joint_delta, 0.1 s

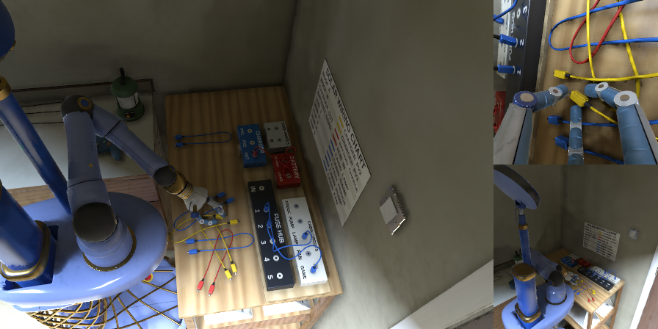R joints -102 71 -55 141 -28 -12 -53, 403 122 802, 64 -30 -70, -63 31 -71, 29, tips 0 -21 147, 20 11 147, -20 12 147. Torso joints 531. Base. Camera 350 -536 2098, 12 55 -83, 99 -15 4

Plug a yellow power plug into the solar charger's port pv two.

R501504502499502497501487t500504498i495497498m505497498 B500500500
